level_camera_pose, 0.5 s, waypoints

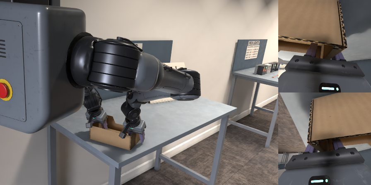R 41 572 1136, 21 86 47, -93 2 38, 45. L -152 573 1223, 18 86 48, -93 -2 38, 45. Base. Camera 1449, 2 29 96, 100 -9 0
R510643534521586547407502538045 L462643556518586548407498538045 B500500500

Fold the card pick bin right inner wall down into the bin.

R508633528521586547407502538045 L459634550518586548407498538045
